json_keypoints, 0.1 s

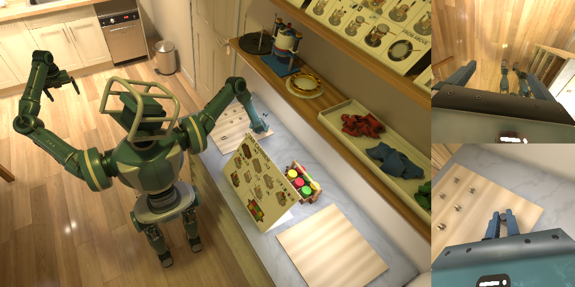R 194 -716 58, 51 -49 -71, -69 -72 0, 14. L 530 262 418, 0 0 -100, 0 -100 0, 110. Base. Camera -657 35 1274, 55 -28 -79, -44 -90 1
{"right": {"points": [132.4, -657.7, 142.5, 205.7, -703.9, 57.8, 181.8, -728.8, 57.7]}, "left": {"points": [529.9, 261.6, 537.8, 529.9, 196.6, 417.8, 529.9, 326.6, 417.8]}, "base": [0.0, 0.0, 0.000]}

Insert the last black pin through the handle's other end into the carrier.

{"right": {"points": [129.5, -666.5, 175.7, 197.6, -718.2, 90.8, 183.5, -732.8, 90.9]}, "left": {"points": [529.9, 261.9, 537.6, 529.9, 196.9, 417.6, 529.9, 326.9, 417.6]}, "base": [-0.1, 0.0, 0.000]}
